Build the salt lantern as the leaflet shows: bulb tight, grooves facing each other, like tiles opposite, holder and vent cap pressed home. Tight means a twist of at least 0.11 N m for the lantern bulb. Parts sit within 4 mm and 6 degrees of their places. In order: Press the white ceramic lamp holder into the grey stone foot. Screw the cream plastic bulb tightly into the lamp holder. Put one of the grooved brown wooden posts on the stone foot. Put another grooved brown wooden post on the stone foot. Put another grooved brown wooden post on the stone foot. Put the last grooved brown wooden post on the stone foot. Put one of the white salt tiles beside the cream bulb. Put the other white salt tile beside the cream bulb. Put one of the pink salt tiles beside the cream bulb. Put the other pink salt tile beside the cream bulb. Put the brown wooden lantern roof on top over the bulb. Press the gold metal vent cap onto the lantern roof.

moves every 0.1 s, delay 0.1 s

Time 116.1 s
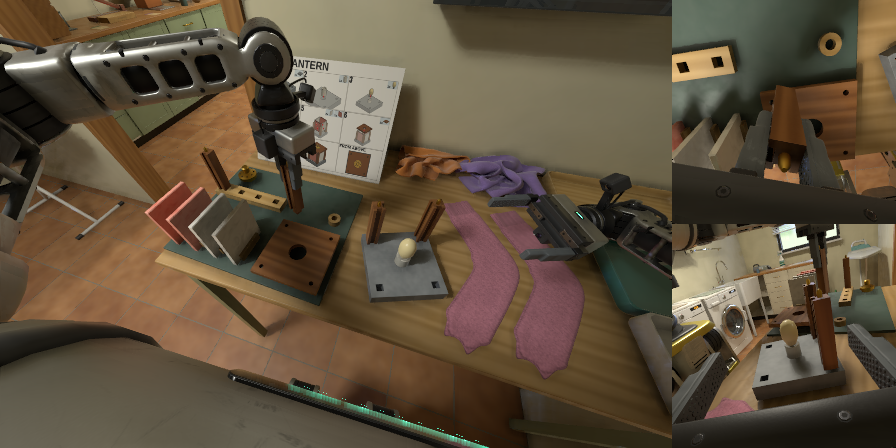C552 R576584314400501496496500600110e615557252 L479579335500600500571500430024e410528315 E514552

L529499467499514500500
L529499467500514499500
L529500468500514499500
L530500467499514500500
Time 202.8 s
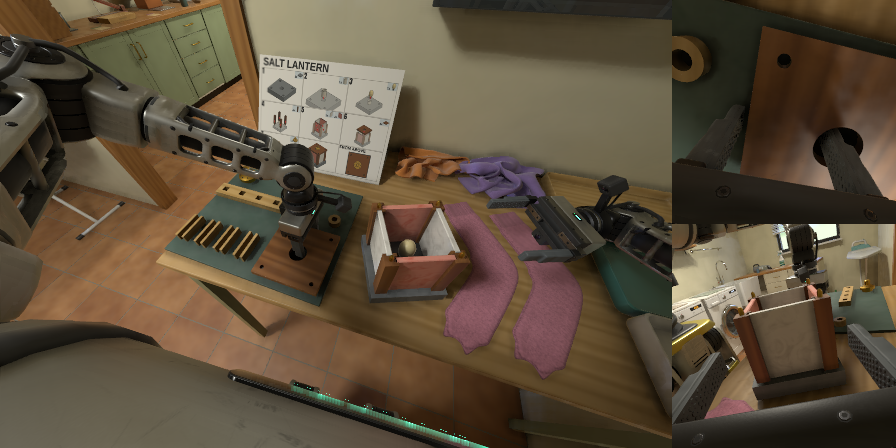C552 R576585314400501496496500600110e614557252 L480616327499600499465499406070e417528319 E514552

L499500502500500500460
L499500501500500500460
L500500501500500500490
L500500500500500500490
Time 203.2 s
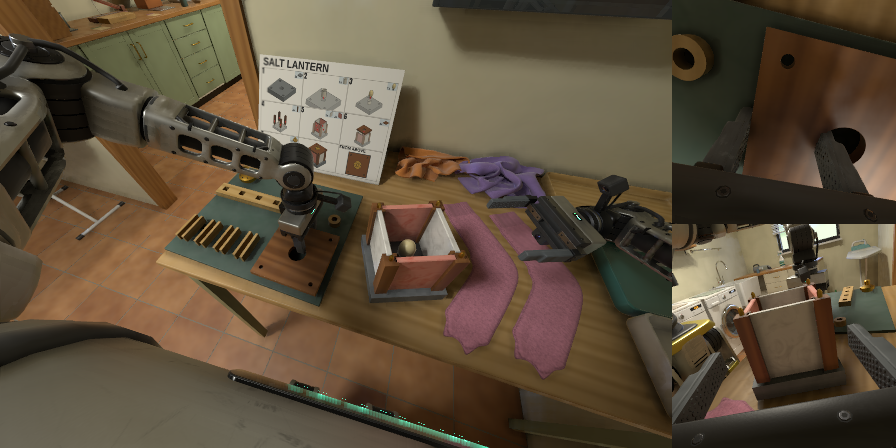C552 R576585314400501496496500600110e614557252 L480616328499600500466499406054e417528319 E514552

L500500500500500500490
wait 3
L500498500
L501497500
L501494500
L500492500
L500488500
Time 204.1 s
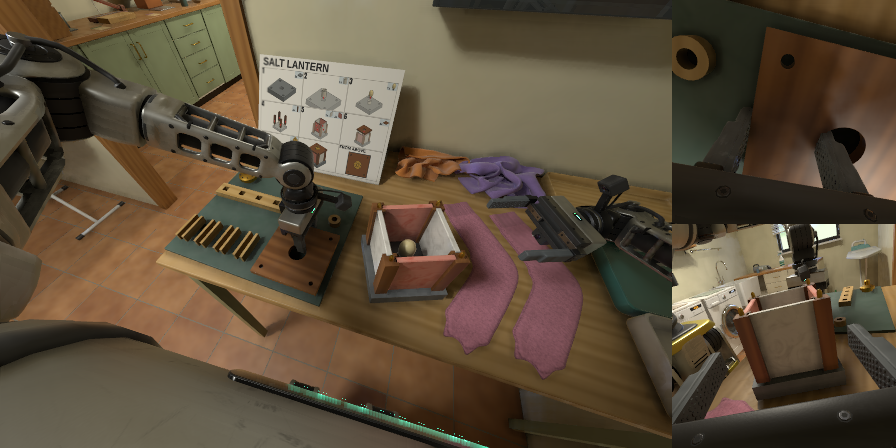C552 R576585314400501496496500600110e614557252 L480614328499600500466500406054e416527318 E514552

L500484500
L500479500
L500474500
L499470501
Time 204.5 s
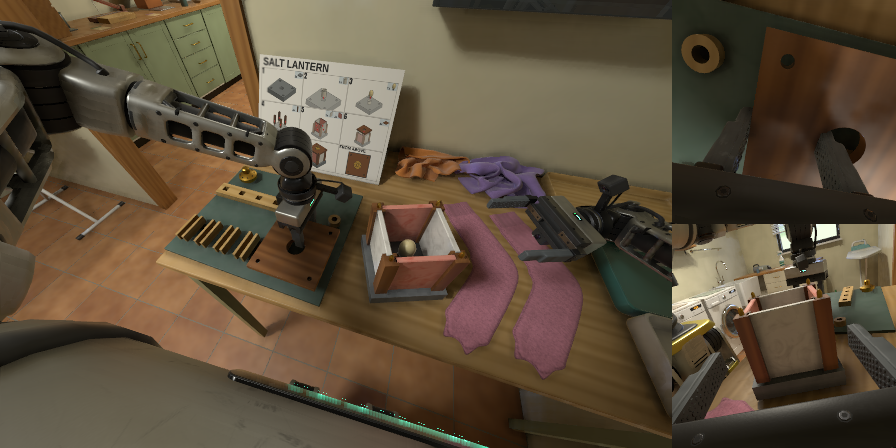C552 R576585314400501496496500600110e614557252 L480607328499600500466500406054e415524318 E514552

L499468501e493483495
L500467499e495481495
L502467499
L502467501
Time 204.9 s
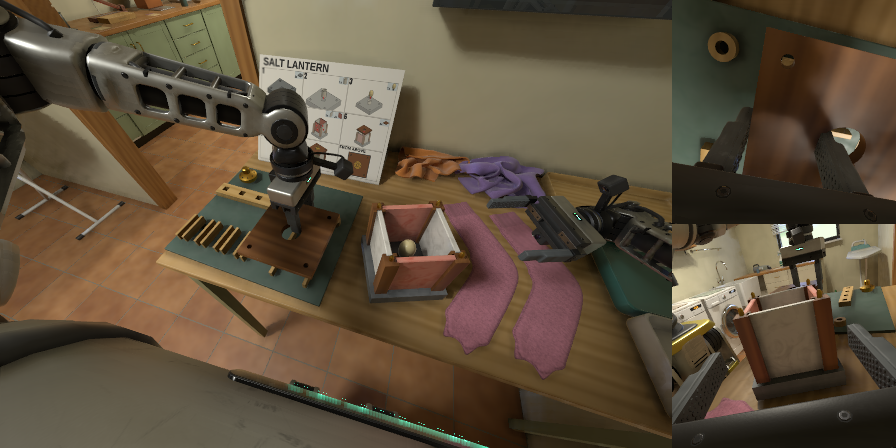C552 R576585314400501496496500600110e614557252 L480594328499600500466500406054e413517316 E514552

L502467502
L505471500
L509476498500499500500
L515482498500497500500
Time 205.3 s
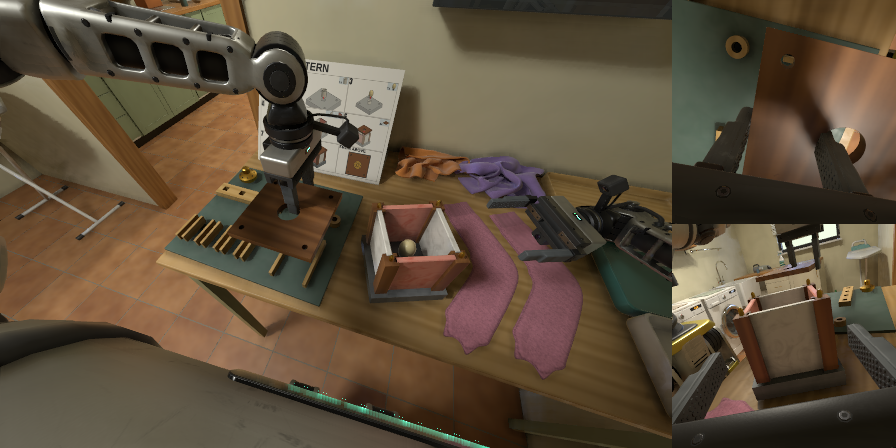C552 R576585314400501496496500600110e614557252 L481580328499600500465500406054e412512314 E514552

L521488498499495500500e519489505
L527494497499493500500
L531498497500493500500
L533501498500493500500
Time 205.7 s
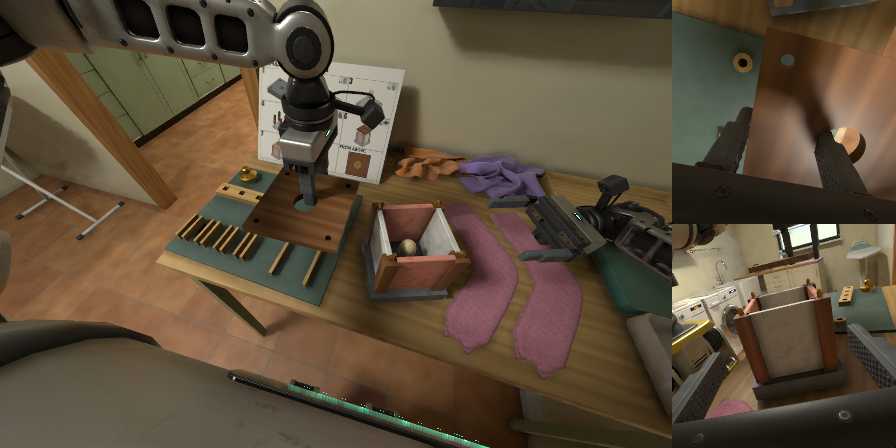C552 R576585314400501496496500600110e614557252 L490574327499600499473499404054e420508316 E514552

L533501499500493500500
L532499499500493500500
L531499498500493499500
L531499497500494499500e530497502
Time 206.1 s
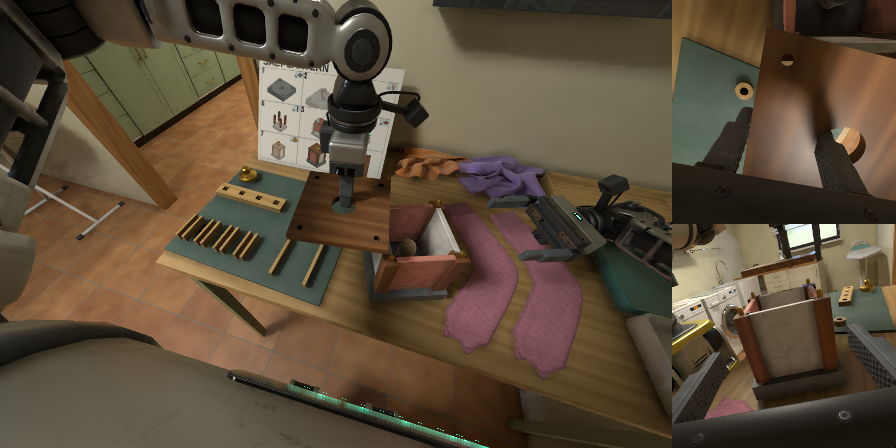C552 R576585314400501496496500600110e614557252 L505574326499600499483499401054e435507320 E514552

L531499497500494500500e531496500
L531500498500493500500e531499499
L531501498500493500500
L530500498500493499500
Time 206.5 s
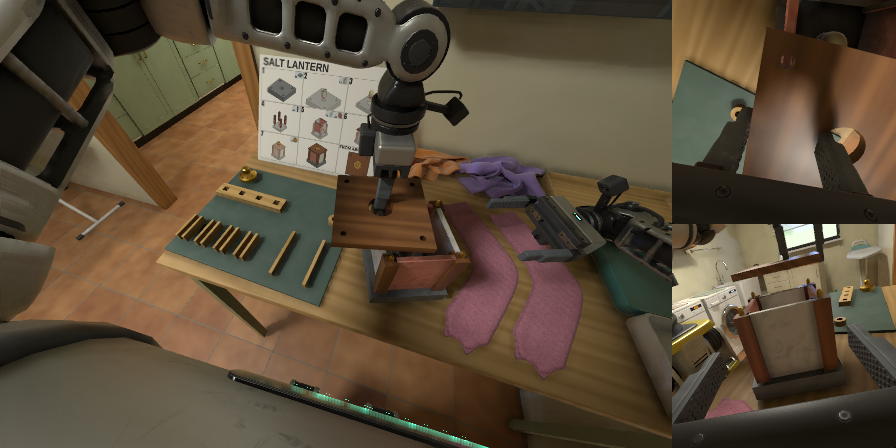C552 R576585314400501496496500600110e614557252 L520574325499600499495499400054e452507320 E514552

L528501497500493499500
L522502498500495500500
L516504499500497500500
L509506499
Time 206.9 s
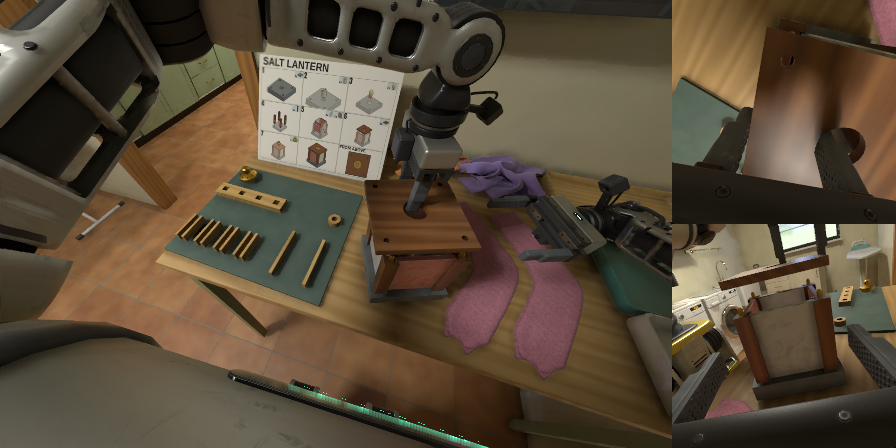C552 R576585314400501496496500600110e614557252 L532575324499600499504499400054e462509319 E514552

L503507500
L501506501
L500505500
L500504500
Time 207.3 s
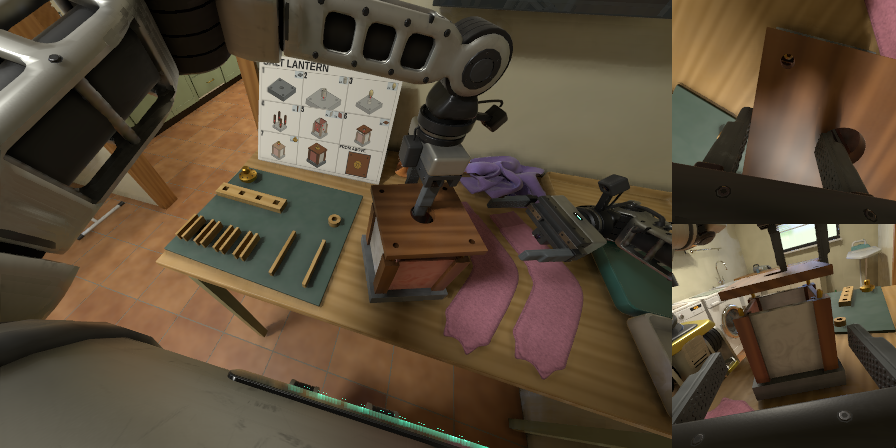C552 R576585314400501496496500600110e614557252 L533577324499600499505500400054e463510319 E514552

L500502500
hold
hold
L500501499
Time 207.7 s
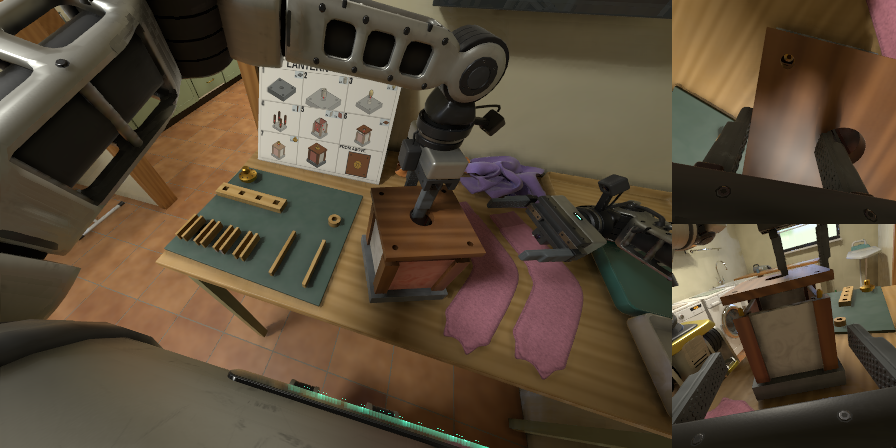C552 R576585314400501496496500600110e614557252 L534579324500600499505499400054e463511319 E514552

L500502498
L500503499
L500504499
L500504499e501500500
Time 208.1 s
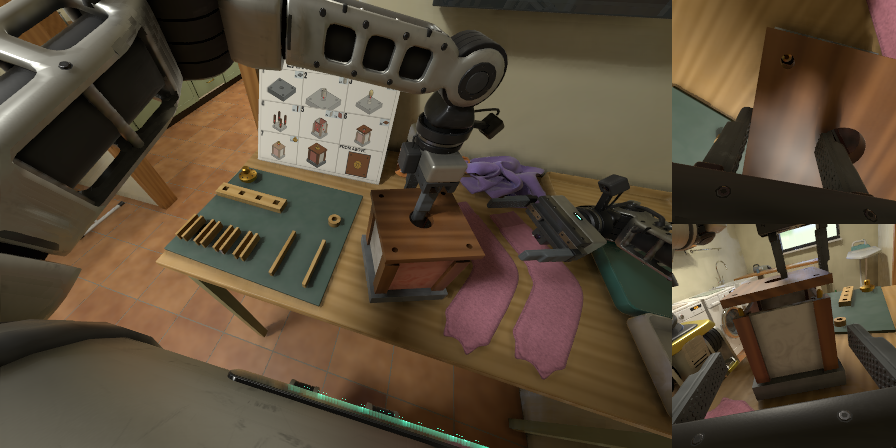C552 R576585314400501496496500600110e614557252 L534580323499600499505499400054e463511319 E514552

Le501497499
L501501500
L500500500
hold
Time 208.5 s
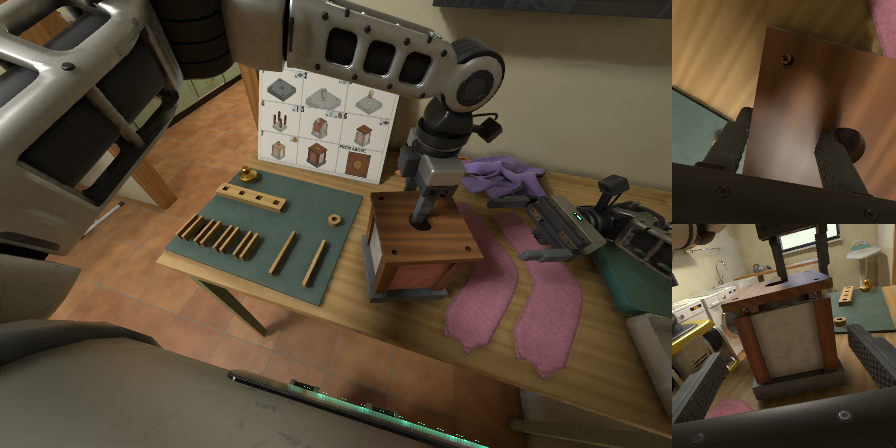C552 R576585314400501496496500600110e614557252 L534581323500600499505499400054e464511319 E514552

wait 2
L500500501
hold
L500501500
L500502500
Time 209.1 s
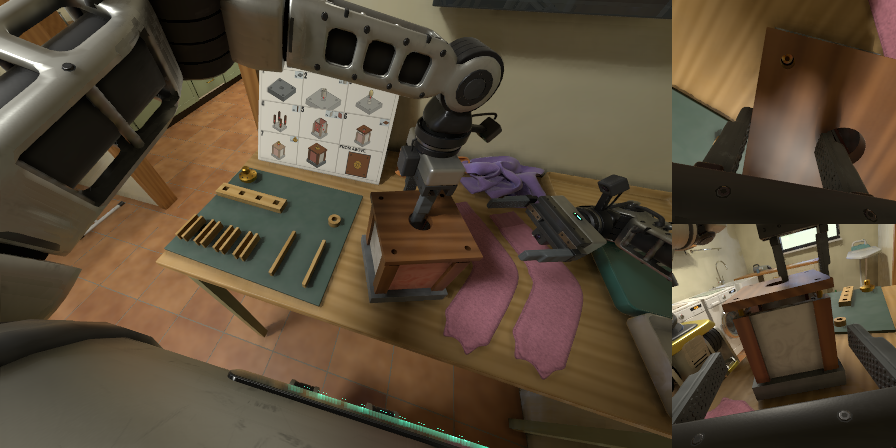C552 R576585314400501496496500600110e614557252 L534581324500600499505499400054e463511319 E514552

L500503500
L500503500
L500503501
hold
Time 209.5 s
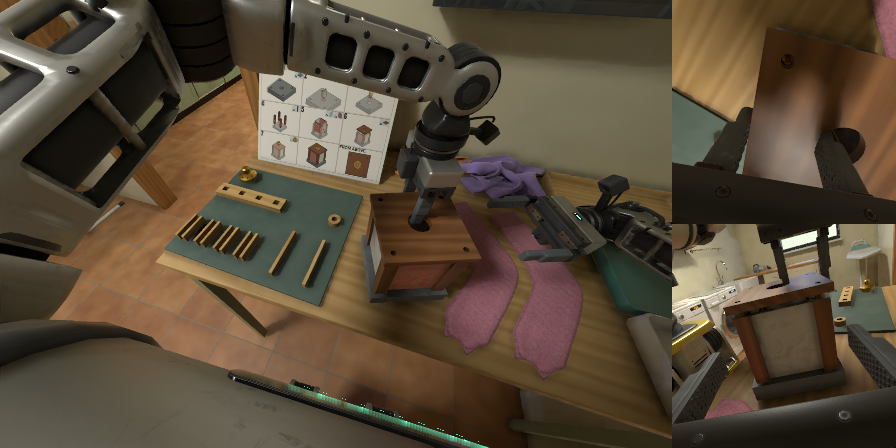C552 R576585314400501496496500600110e614557252 L534583324500600499505499400054e464512319 E514552

L500500500
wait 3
L500500499
L500501500
L500502501
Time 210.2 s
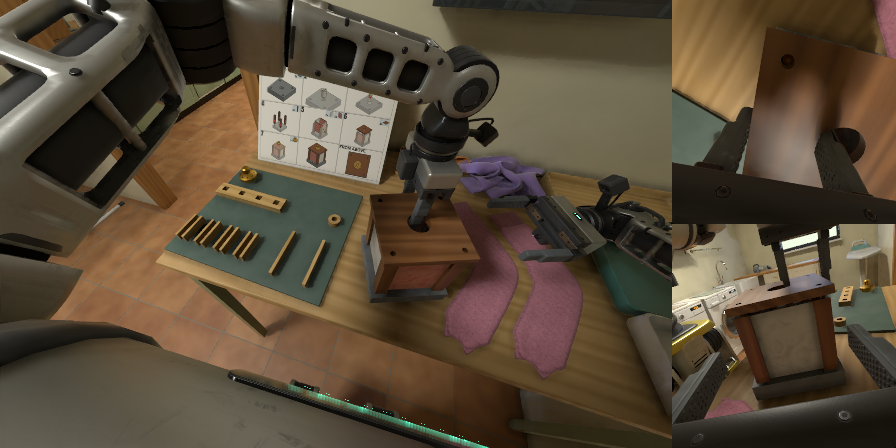C552 R576585314400501496496500600110e614557252 L534583324500600499505500400054e464512319 E514552

L500503500
L500503499
hold
L500501500
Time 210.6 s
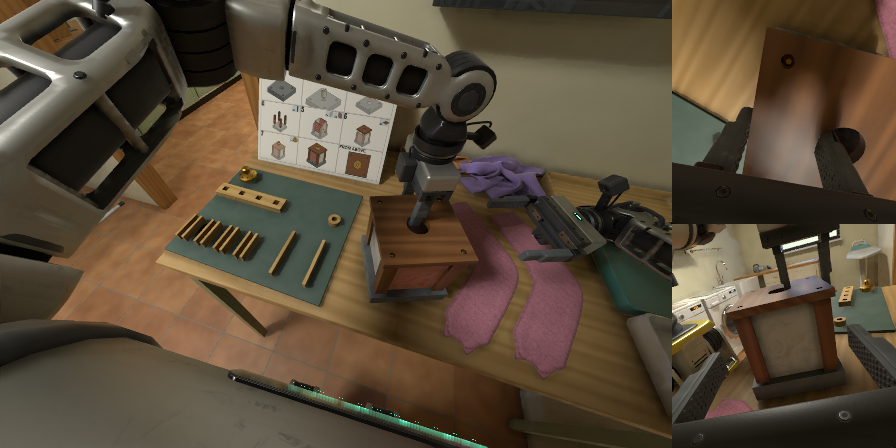C552 R576585314400501496496500600110e614557252 L534584324499600499505499400054e464513319 E514552

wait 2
L500501500500500499522
L500500500
hold
L500499500500500500500
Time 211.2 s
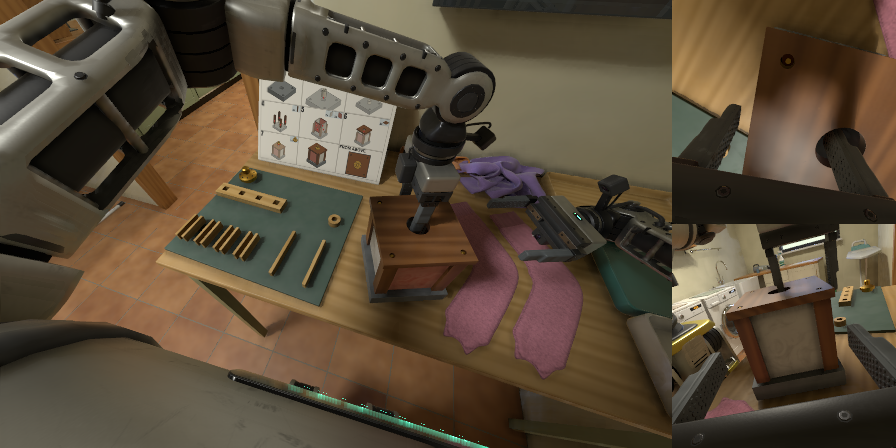C552 R576585314400501496496500600110e614557252 L534585324500600499505499400076e463513319 E514552

hold
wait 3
L500499500
L500497500
L500493500
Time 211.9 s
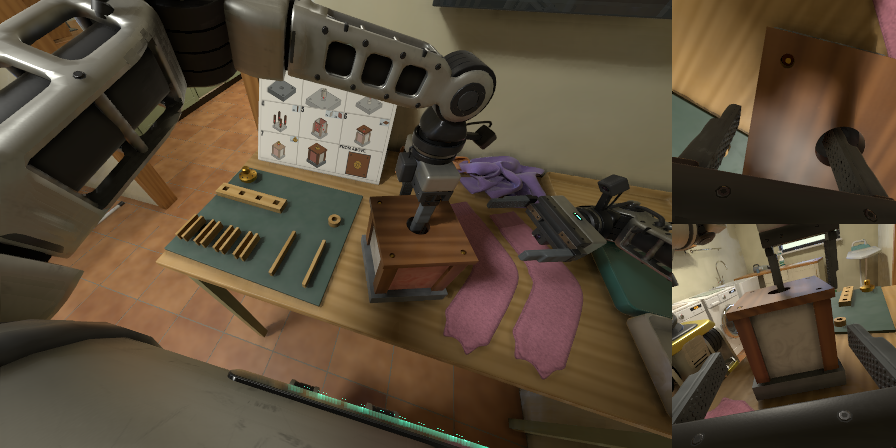C552 R576585314400501496496500600110e614557252 L534584324500600499505499400076e464513319 E514552

L500490500
L499488500
L499487500
L500488500
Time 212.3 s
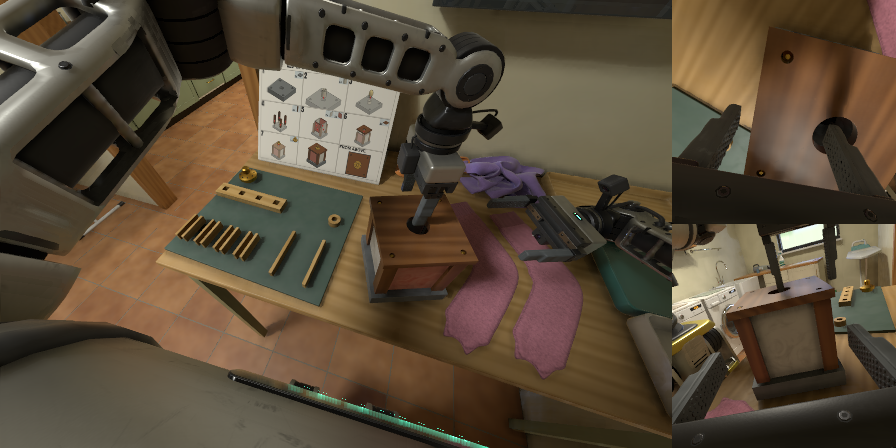C552 R576585314400501496496500600110e614557252 L533579324500600499505499400076e463511319 E514552

L501490500
L501493500
L501496500
hold
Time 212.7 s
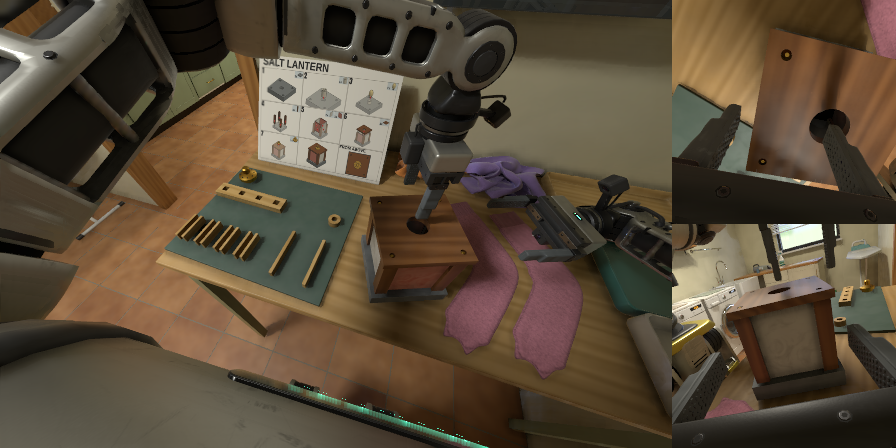C552 R576585314400501496496500600110e614557252 L534575324500600499505499400076e463509318 E514552

hold
hold
L496500502500500500469
L490498505
L479495510e481493502
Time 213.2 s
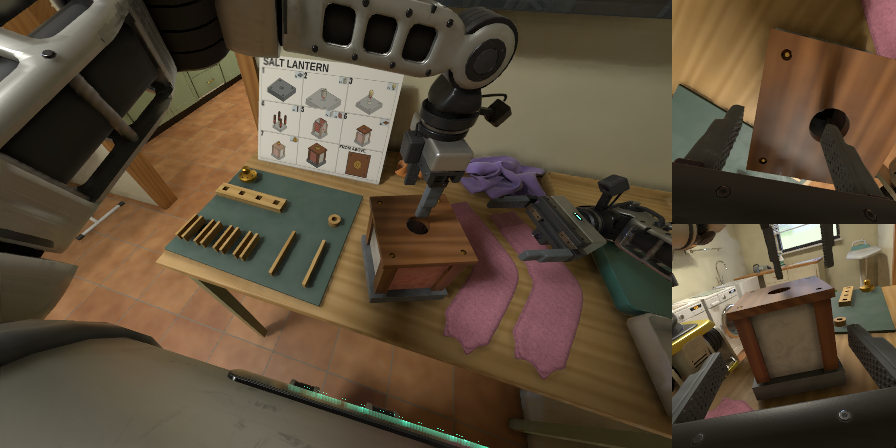C552 R576585314400501496496500600110e614557252 L532575324500600499505499400045e461509319 E514552

L470492514
L464490518
L461490521
L458494524e463497500
